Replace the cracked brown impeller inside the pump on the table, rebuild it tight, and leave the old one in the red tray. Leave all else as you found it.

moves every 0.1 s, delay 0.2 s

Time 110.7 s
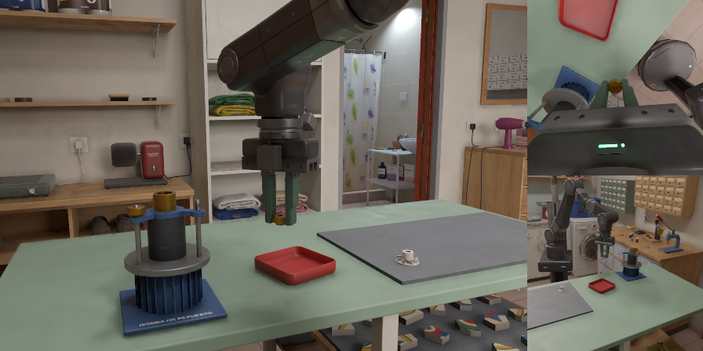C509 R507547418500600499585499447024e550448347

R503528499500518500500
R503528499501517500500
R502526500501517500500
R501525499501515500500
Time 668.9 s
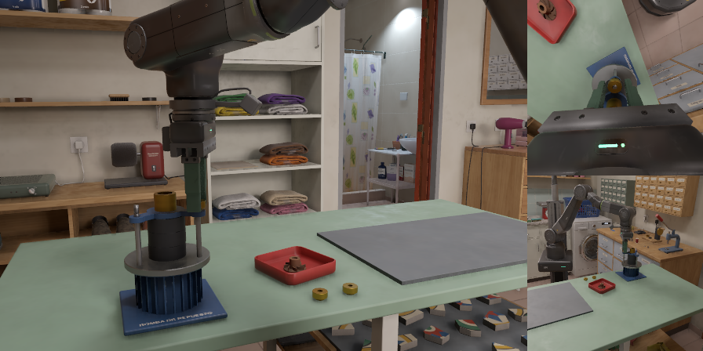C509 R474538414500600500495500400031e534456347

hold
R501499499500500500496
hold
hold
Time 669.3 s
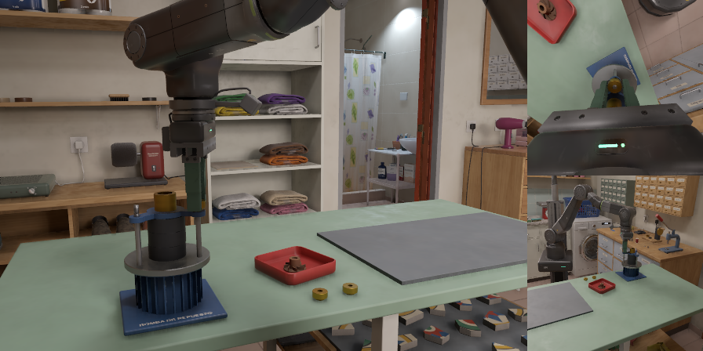C509 R474538415500600500495500400025e534456347

hold
R502499499500500500496
hold
hold
R501499499
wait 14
R501499499500503500500
R501499499500510500500
R501499499500514500500
R501499499500515501500
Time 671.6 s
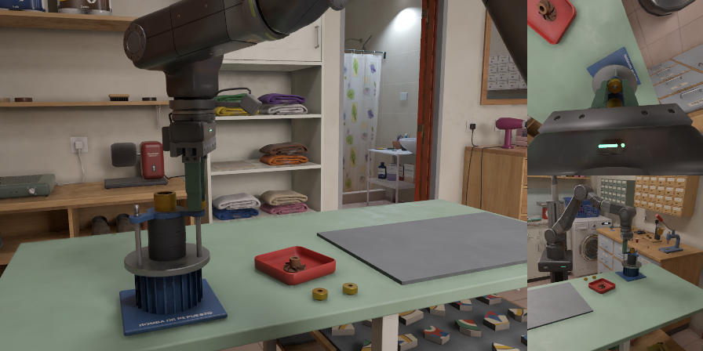C509 R474538415500600500491500400025e534456347

R501499499500515501500
R501499499500515500500
R501499499500515500500
R501499499500515500500
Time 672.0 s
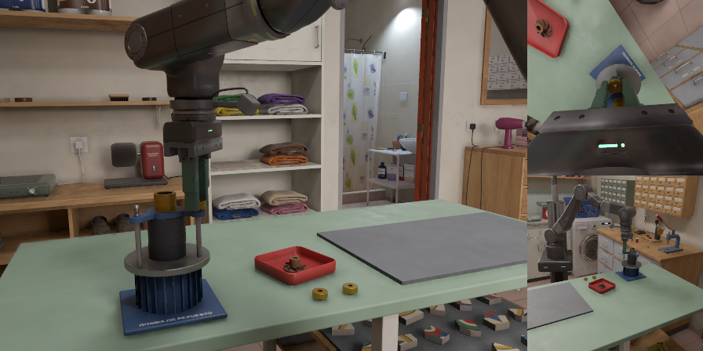C509 R474538415499600500468500405025e534456347

R501499499500515500500
R501499499500515500500
R501499499500514500500
R501499499500514500500
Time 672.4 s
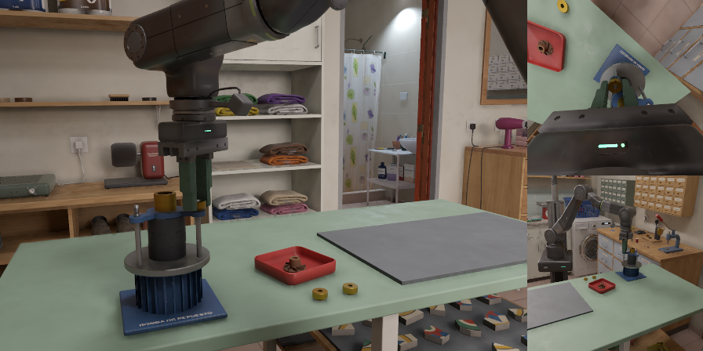C509 R474538415500600500447500415025e534456347

R501499499500515500500
R501499499500515501500
R501499499500515501500
R501499499500515500500
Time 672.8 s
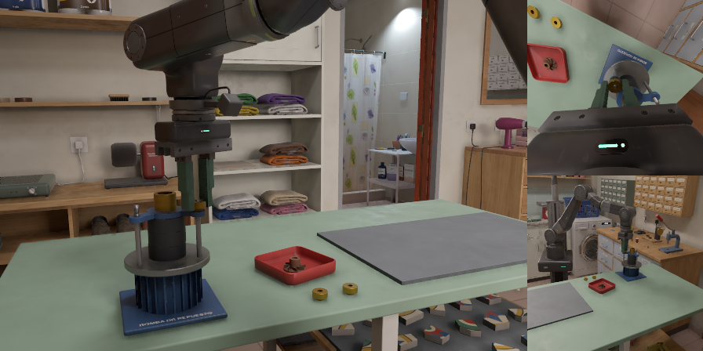C509 R474538415500600500431500427025e534456347

R501499499500515500500
R501499499500515500500
R501499499500511500500
R501499499500505500500
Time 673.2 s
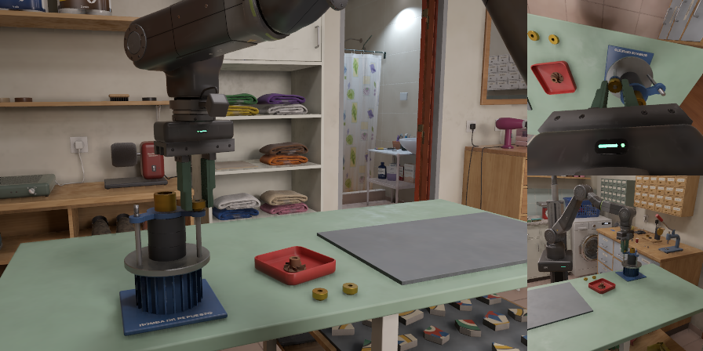C509 R474538415499600501415500448024e534456347

hold
hold
R501499499500508500500
R501499499500523501500
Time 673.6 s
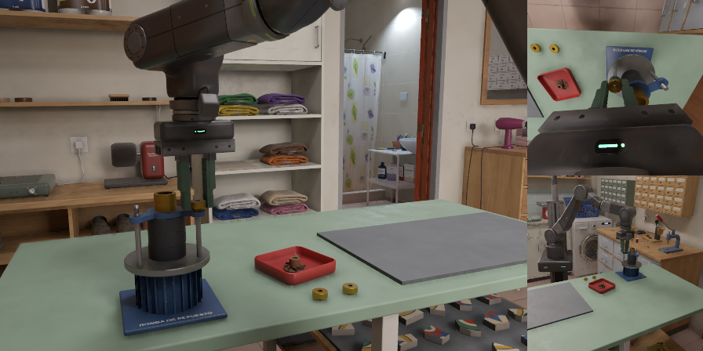C509 R475538415500600501411500454024e534456347

R502499499501533501500
R502499499500536500500
R501499499500536500500
R501499500500536501496
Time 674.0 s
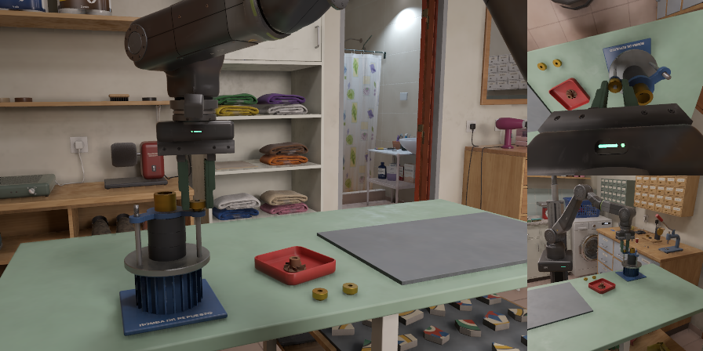C509 R475538415499600501400500490024e534456347

R501499499500536501500
R502499499500536500500
R502499499500536500500
R501499499500536501500
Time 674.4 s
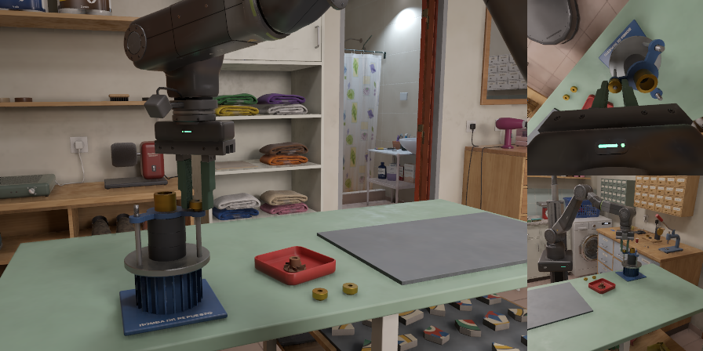C509 R475538415500600501408499538024e534456347

R501499499500536501500
R501499499500536500500
R501499499500536500500
R501499499500535500500
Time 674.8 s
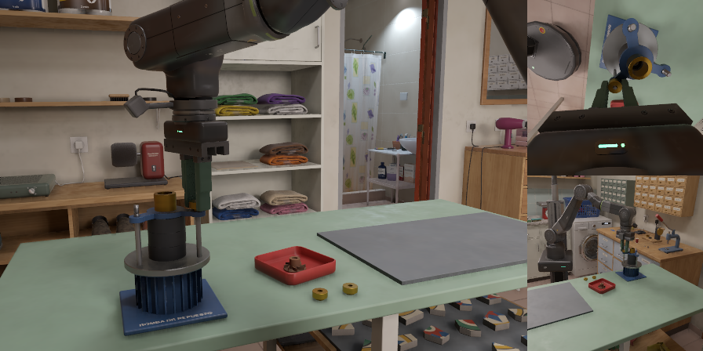C509 R475538415500600501448499585024e534456347

R501499499500535500500
R501499499501528500500
R501499499501513500500
hold
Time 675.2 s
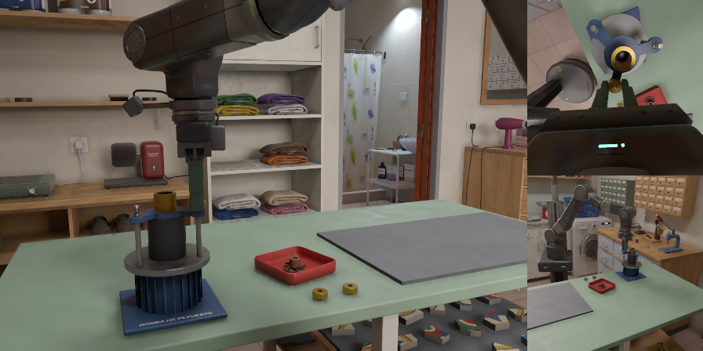C509 R475538415501600501498499600024e534456347

hold
R501499499500500500515
hold
hold
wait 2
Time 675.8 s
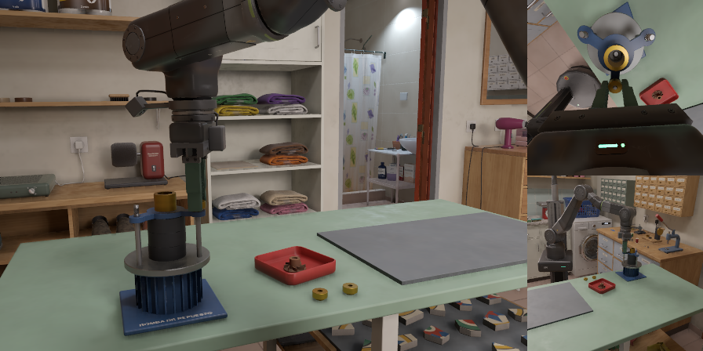C509 R475538415501600501505499600024e534456347

hold
hold
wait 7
R501499499500493500500
R501499499500481500500
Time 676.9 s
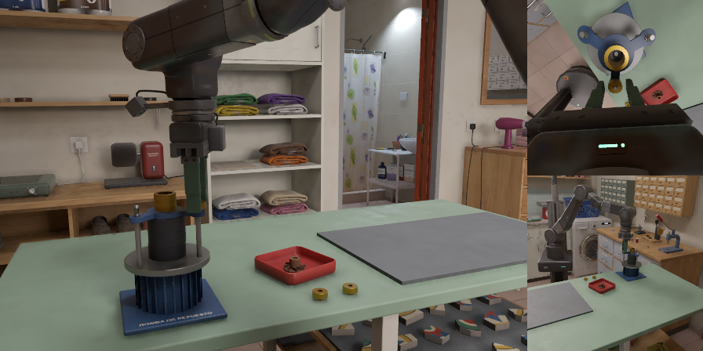C509 R475538414501600501505499600039e534456347

R501499499500473500500
R501499499500470500500
R501499500500470500500
R501499500500470500500
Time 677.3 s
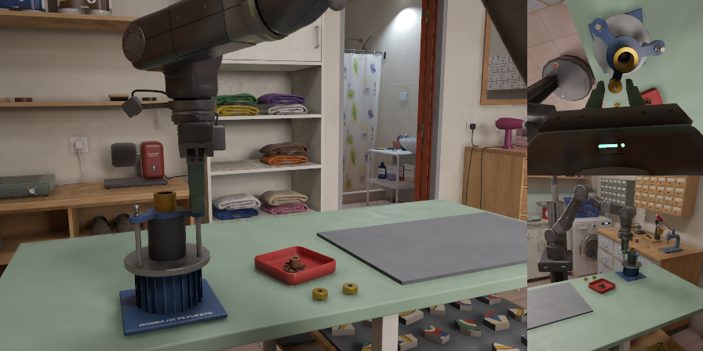C509 R475538415501600501468499595039e534456347

R501499499500470500500
R501499499500470500500
R501499499500470500500
R501499499500470500500
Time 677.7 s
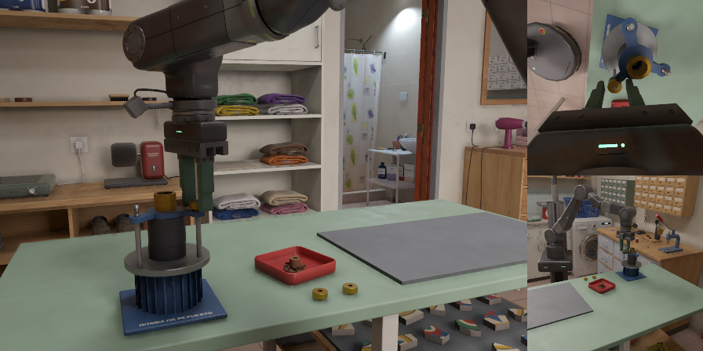C509 R475538415500600501429499570039e534456347

R501499499501470500500
R501499499501471500500
R501499499500471500500
R500499499500470500500
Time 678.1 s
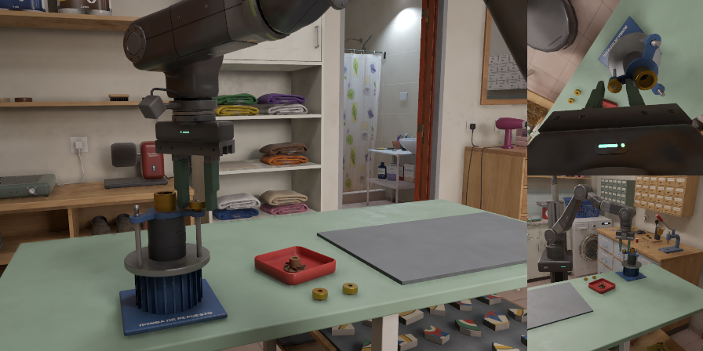C509 R475538415500600502405499531039e534456346

R500499499500470500500
R501499499500470500500
R502499499500470499500
R501499499500470499500
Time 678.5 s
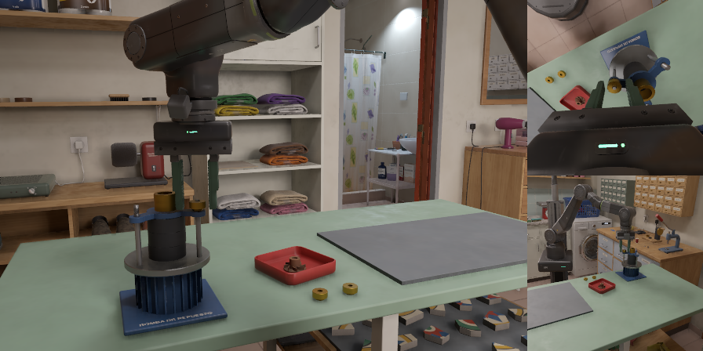C509 R474538415499600501401499485039e534456347

R500499499500470500500
R501499499500471500500
R502499499500471500500
R502499500500470500500
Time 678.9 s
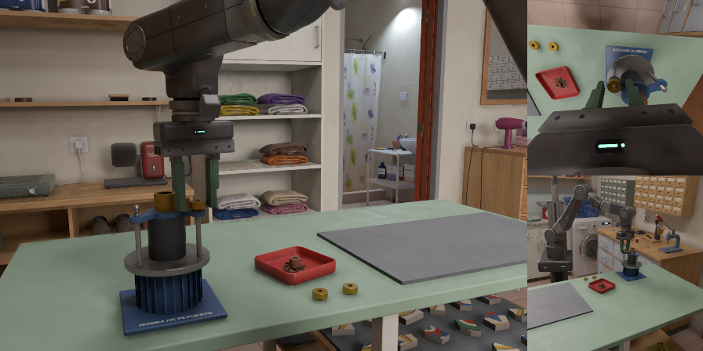C509 R474538415499600501418500442039e534456347

R501499500500470500500
R501499499500470500500
R501499498500470500500
R501499499501470500500
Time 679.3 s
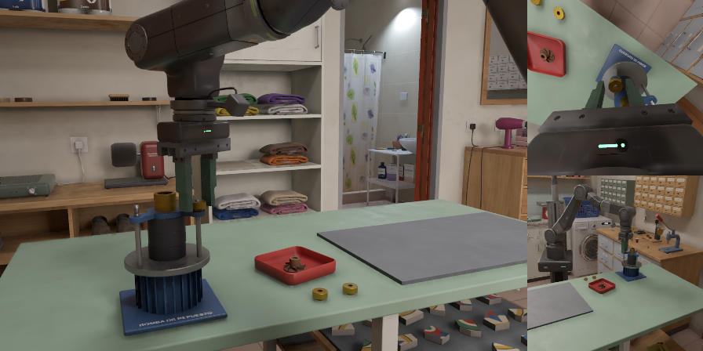C509 R474538415499600500453500412039e534456347

R501499499501470500500
R500499499500478500500
R500499499500490500500
hold
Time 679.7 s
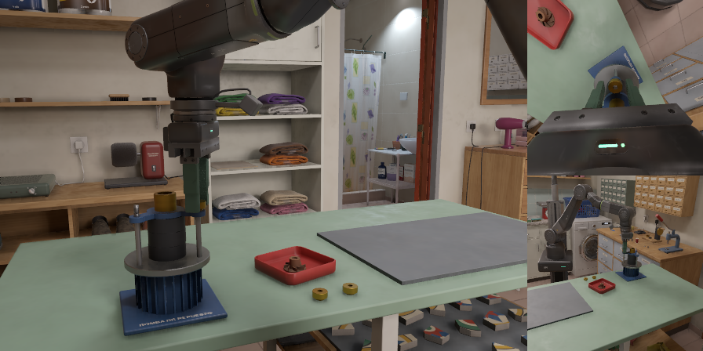C509 R474538415499600500493500400039e534456347

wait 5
R501499499500500500496
hold
hold
hold
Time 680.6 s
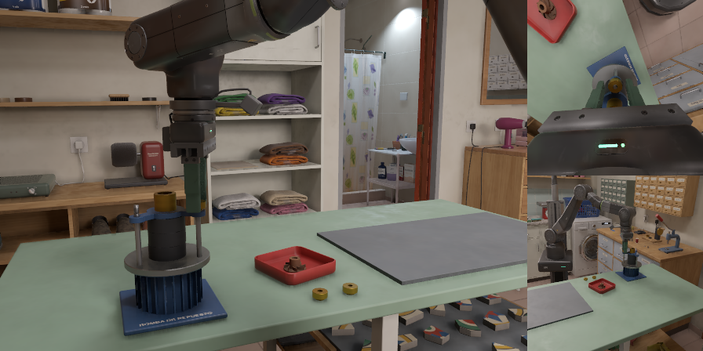C509 R474538415499600501495500400039e534456347

hold
R501499499500500500496
hold
R501499499500500500496
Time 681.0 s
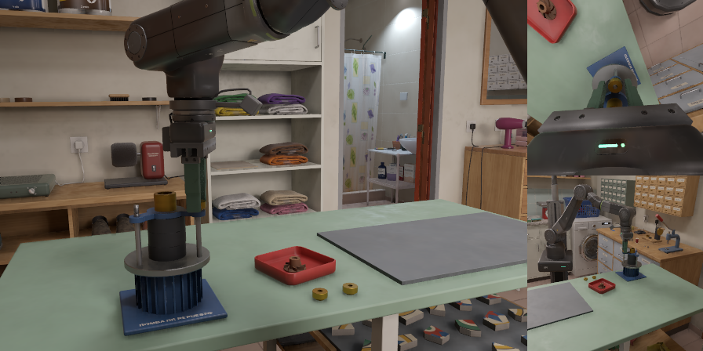C509 R474538415499600500495500400030e534456347

hold
R502499499500500500496
hold
R501499499500500500496
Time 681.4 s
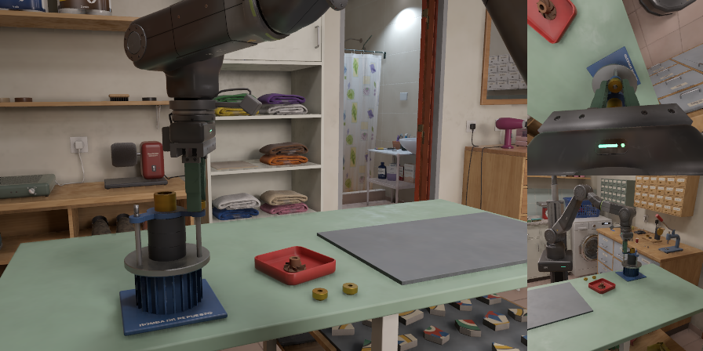C509 R474538415499600500495500400024e534456347

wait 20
R501499499500509500500
R501499499500525500500
R501499499500535501500
R501499499500538501500
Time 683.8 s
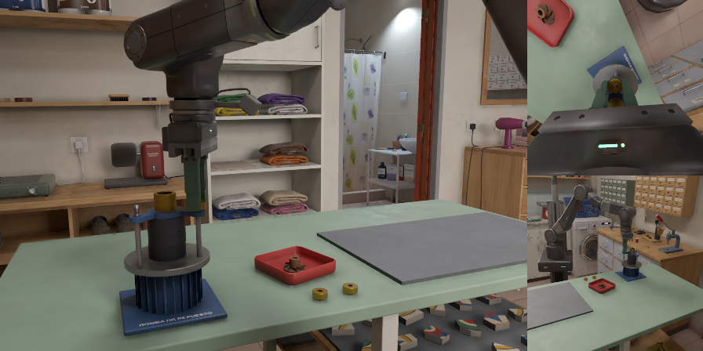C509 R474538415499600500477500403024e534456347

R501499499500539500500
R501499499500539500500
R501499499500538501500
R501499499500538501500
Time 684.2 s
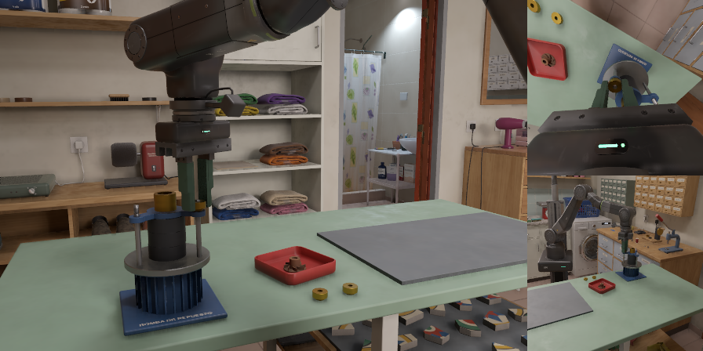C509 R474539415499600501426500432024e534456347

R501499499500539500500
R501499499500539500500
R501499499500538501500
R501499499500538501500
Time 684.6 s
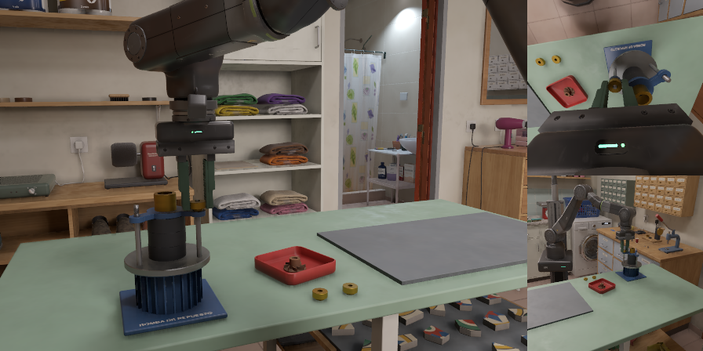C509 R475539415500600501401500486024e534456347

R501499499500539501500
R501499499500539501500
R501499499500538501500
R501499499500538501500
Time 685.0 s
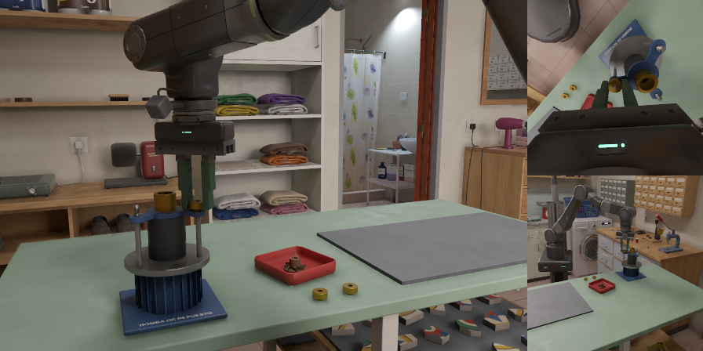C509 R475539415500600501410500544024e534456347

R501499498500539501500
R501499498501539501500
R501499499501532501500
R501499499500522501500
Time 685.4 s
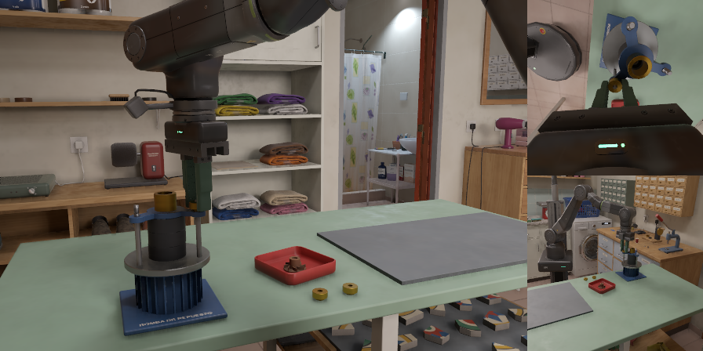C509 R475539415501600501450499587024e534456347

R501499499500515500500
R501499499500513500500
R501499499500513500500
R501499499500513500500
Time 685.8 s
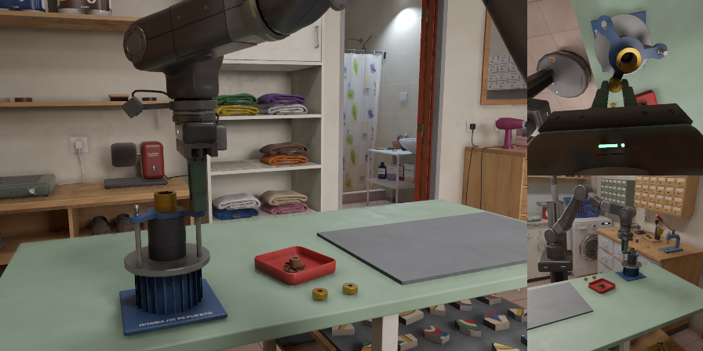C509 R475539415501600501474499596024e534456347

R501499499500513501500
R501499499500512501500
R501499499500512500500
R501499499500510500500
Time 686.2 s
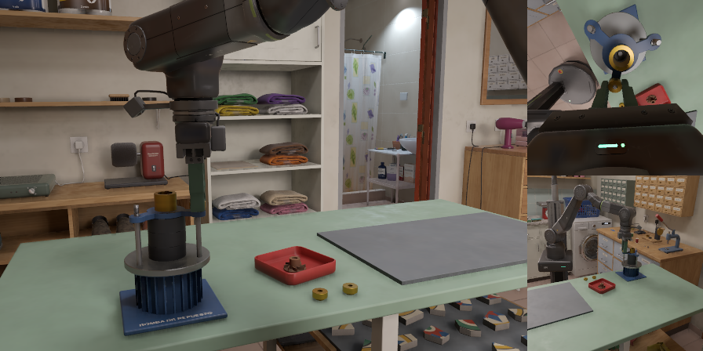C509 R475539415500600501494499600024e534456347

hold
hold
R501499499500500500515
hold
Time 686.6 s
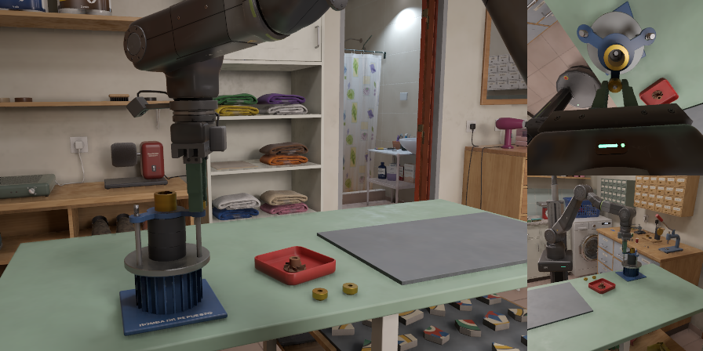C509 R475539415501600501505499600024e534456347

hold
hold
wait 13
R501499499500493500500
R501499499500481500500
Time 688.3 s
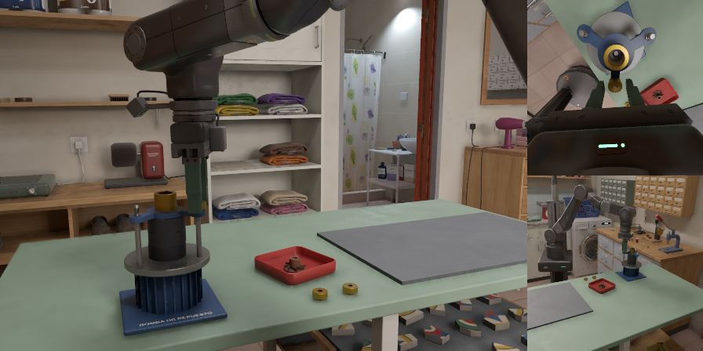C509 R475539415501600501505499600039e534456347

R501499499500473500500
R500499499500470500500
R500499499500470500500
R501499499500470500500
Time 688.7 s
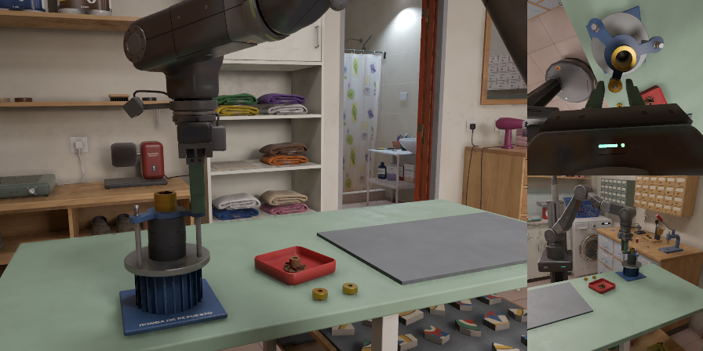C509 R475539415501600501474499597039e534456347

R501499499500470500500
R501499500500470500500
R501499500500470500500
R501499499501470500500
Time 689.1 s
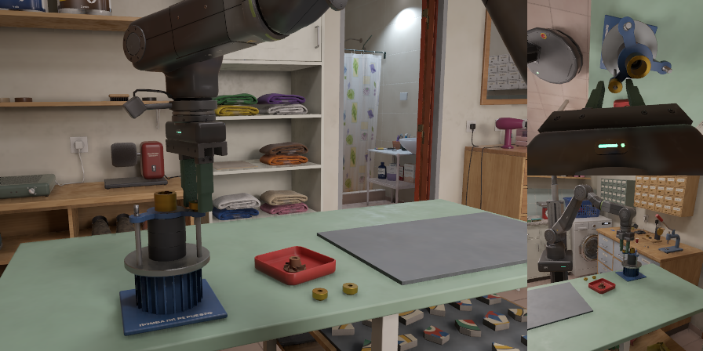C509 R475539415500600501433499574039e534456347

R501499498501471500500
R500499499500471500500
R500499500500470500500
R501499499500470500500
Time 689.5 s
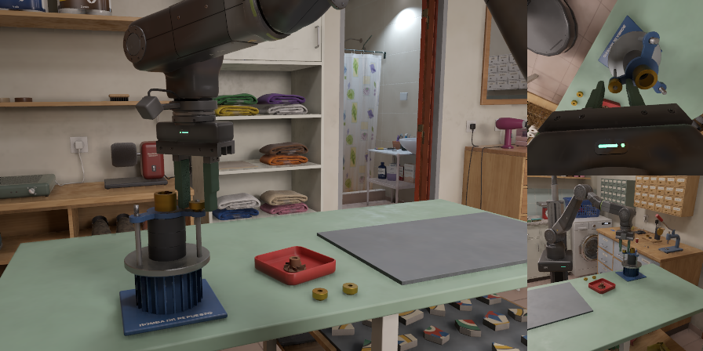C509 R475539415500600502407499537039e534456347

R502499498500470500500
R501499499500470500500
R501499500500470499500
R501499500500470499500
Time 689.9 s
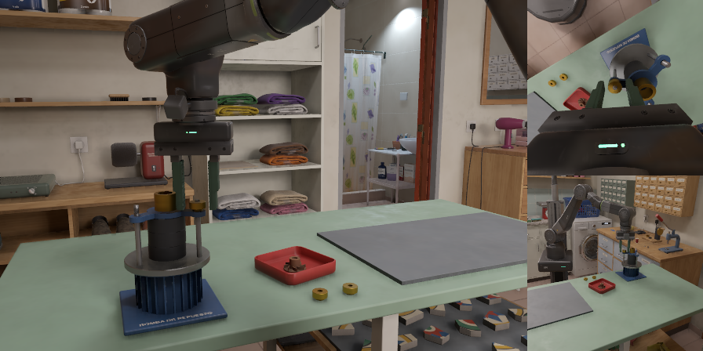C509 R475539415499600501400499496039e534456346

R501499499500471500500
R501499499500471500500
R501499499500470500500
R501499499500470500500
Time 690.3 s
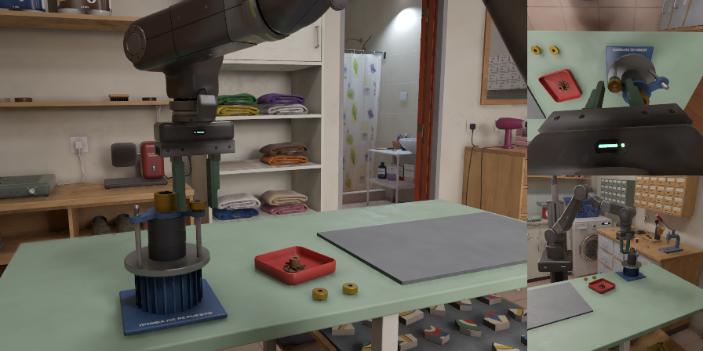C509 R475539415500600501412500452039e534456347

R501499499500470500500
R501499498501470500500
R501499499501470500500
R501499499500470500500
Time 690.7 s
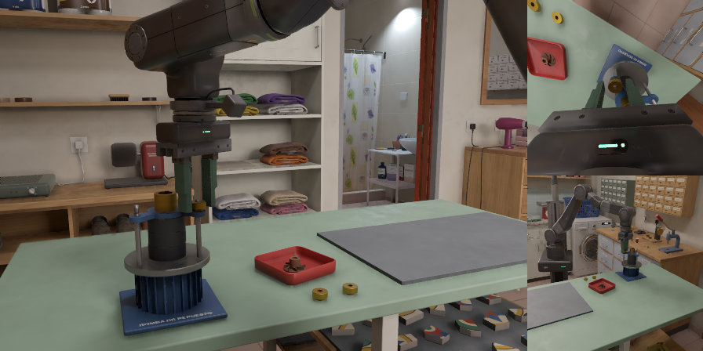C509 R474539415499600501448500415039e534456347

R501499499500471500500
R501499499500478500500
R501499499500489500500
R501499500
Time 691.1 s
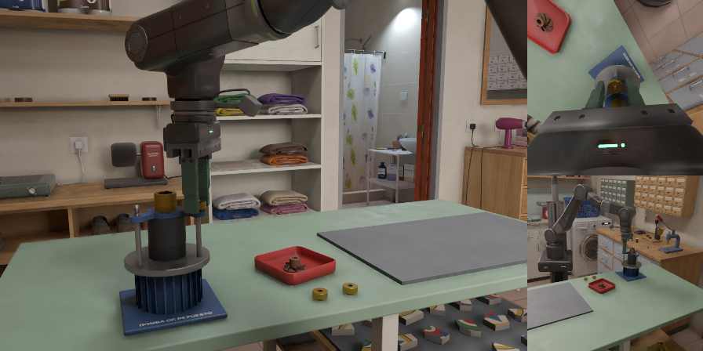C509 R474539414499600501490501400039e534456347

hold
hold
hold
hold
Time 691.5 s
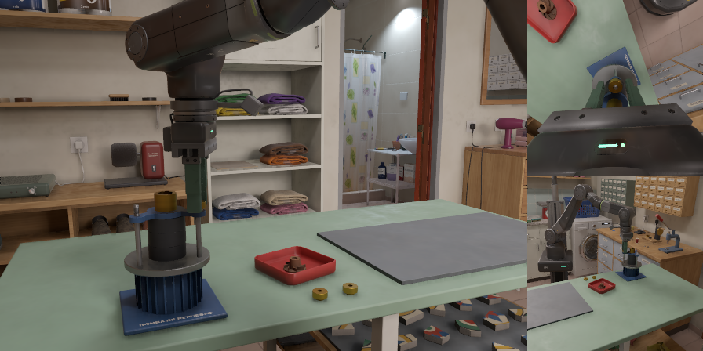C509 R474539415499600500496500400039e534456347

hold
R501499499500500500496
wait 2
R501499499500500500496
hold
R501499499500500500496
